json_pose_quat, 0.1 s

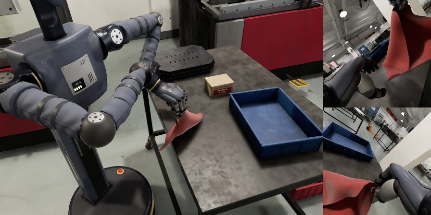R 450 155 1034, 22 5 -97, 96 18 23, 0, tips 17 32 123, 19 47 124, 4 45 125, -12 47 122, -27 49 109. L 326 340 903, 55 6 -84, -83 -10 -55, 59, tips 15 -10 125, 21 -84 125, 4 -84 125, -13 -85 122, -28 -87 109. Camera 810 -461 1616, -46 64 -61, 84 54 -8
{"right": {"position": [0.450, 0.155, 1.034], "rotation": [0.072, 0.633, 0.766, 0.089], "gripper": 0.000, "thumb": [0.017, 0.032, 0.123], "index": [0.019, 0.047, 0.124], "middle": [0.004, 0.045, 0.125], "ring": [-0.012, 0.047, 0.122], "little": [-0.027, 0.049, 0.109]}, "left": {"position": [0.326, 0.340, 0.903], "rotation": [0.214, -0.717, 0.636, -0.191], "gripper": 0.059, "thumb": [0.015, -0.010, 0.125], "index": [0.021, -0.084, 0.125], "middle": [0.004, -0.084, 0.125], "ring": [-0.013, -0.085, 0.122], "little": [-0.028, -0.087, 0.109]}}

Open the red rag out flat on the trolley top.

{"right": {"position": [0.463, 0.152, 1.070], "rotation": [0.079, 0.652, 0.749, 0.090], "thumb": [0.016, 0.045, 0.119], "index": [0.019, 0.037, 0.121], "middle": [0.004, 0.041, 0.123], "little": [-0.027, 0.050, 0.109]}, "left": {"position": [0.353, 0.360, 0.925], "rotation": [0.217, -0.670, 0.674, -0.220], "thumb": [0.015, -0.009, 0.125], "little": [-0.027, -0.087, 0.109]}}
